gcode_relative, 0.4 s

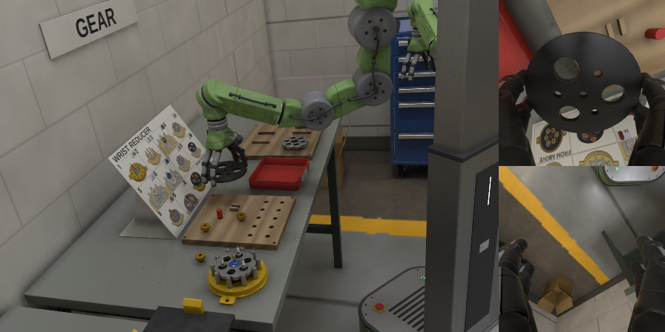R 377 -372 144, 0 0 -100, 0 100 0, 126, tips 18 -74 147, 18 74 147, -18 74 147, -18 -74 147. L 345 575 88, 0 0 -100, -25 97 0, 126, tips 19 73 146, 18 -69 147, -18 -69 147, -18 73 146. Base. Camera -869 1191 761, 78 -45 -44, -55 -82 -14

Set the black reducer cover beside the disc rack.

T1 G91 G1 X-0.1 Y0.4 Z0.2
T2 G91 G1 X31.8 Y-37.4 Z-2.8 A0.0 B0.1 C2.8 S111.3
T2 M100 (index) 1.0 0.8 -0.2
T2 M100 (middle) 1.0 -1.1 0.0
T2 M100 (ring) 1.0 -1.1 0.0
